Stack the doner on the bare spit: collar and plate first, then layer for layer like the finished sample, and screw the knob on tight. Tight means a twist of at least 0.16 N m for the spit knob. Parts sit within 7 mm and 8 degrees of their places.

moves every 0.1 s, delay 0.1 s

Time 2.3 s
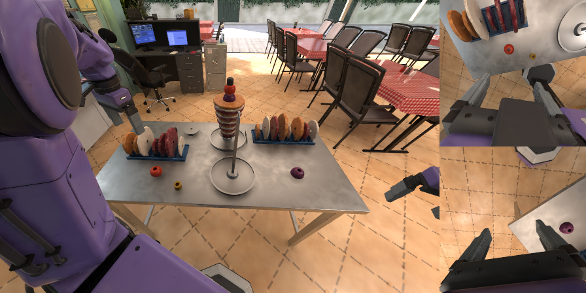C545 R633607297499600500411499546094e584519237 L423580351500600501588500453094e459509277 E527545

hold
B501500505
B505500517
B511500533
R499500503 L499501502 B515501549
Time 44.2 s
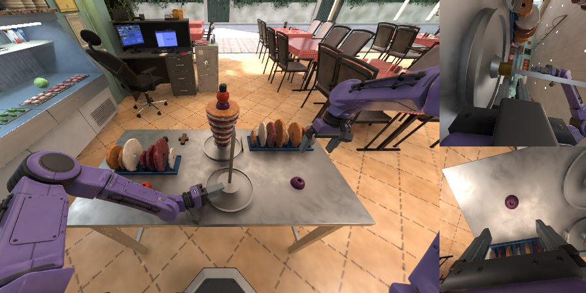C545 R589607351499600500400499501094e572519276 L501642333591504541505400501018e399574301 E500545

L486498493
L482497491
L479496490
L481496491
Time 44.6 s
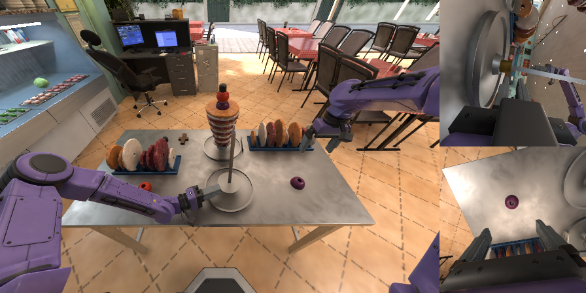C545 R589607351499600500400499501094e572519275 L497641331591505541505400501018e396573298 E500545

L487498494
L493499497
hold
hold
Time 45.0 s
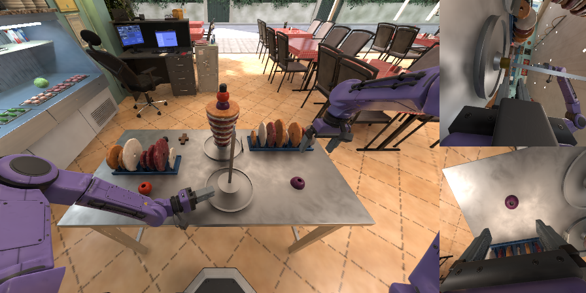C545 R589607351499600500400499501094e573519276 L491640328591505541505400501018e392571295 E500545

hold
R500498500e500497500 L500497500e498500499
R500492500e500491500 L500492500e498494499
R500484500e500483500 L500484500e499485500
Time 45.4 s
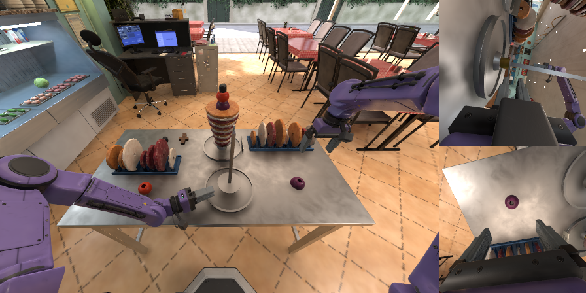C545 R589607351499600500400499501094e573520275 L491640328591504541505400501018e391571295 E500545

R500476499e500477499 L500476499e500477500
R500470499e500474498 L500470499e499471499
R500470500e500474498 L500470500e499472499
R500472500e500475499 L500472500e499474499
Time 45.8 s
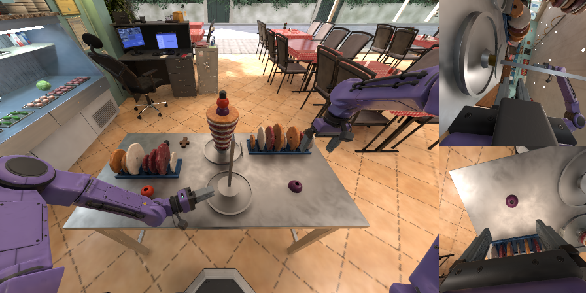C545 R589606351499600500400499501094e573520275 L491639328591504541505400501018e391572295 E500545

R500476500e500476500 L500476500e500477500
R500476500e500476500 L500476500e500477500
R500477500e500476501 L500477500e501477501
R500478500e500476501 L500477500e501477501
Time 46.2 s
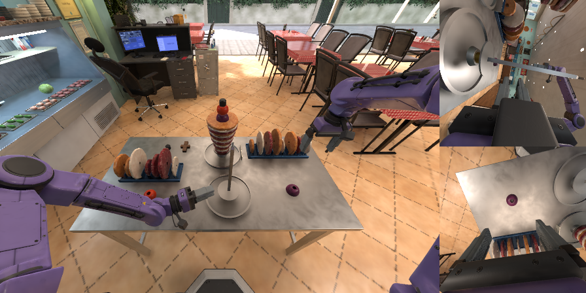C545 R589605351499600500400499501094e573520275 L491639328591504541505400501018e390571294 E500545

R500482500e500477503 L500482499e502481503
L500490500e502489502
hold
R500500500
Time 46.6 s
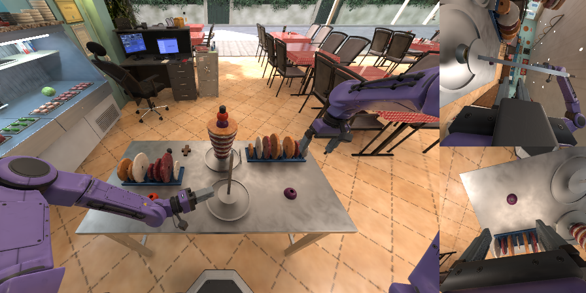C545 R589607351499600500400499501094e573519276 L491641328591504541505400501018e391571295 E500545

hold
hold
hold
L499499500500499499500
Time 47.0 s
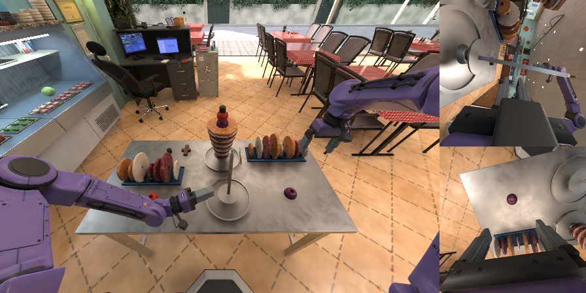C545 R589607351499600500400499501094e573519276 L491640328591504541505400501018e391571295 E500545

L497500501499499498500
L492500503497496497500
L486501505494494495504
L480501507491491492500
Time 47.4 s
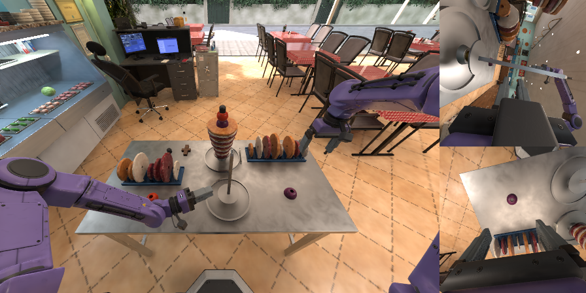C545 R589607351499600500400499501094e572519275 L489640329590503544502400503018e390572294 E500545

L476502509490490491500
L474502510489488490500
L474502511489488490500
L474502511489488489500
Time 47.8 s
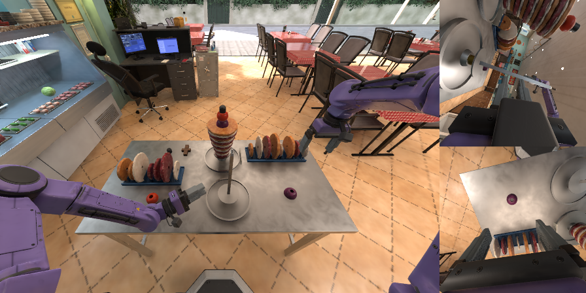C545 R589607351499600500400499501094e573519276 L480641332583500556489402516022e386574291 E500545

L473503511489488489500
L472503511489487489500
L472502510488487489500
L472502509488487490500
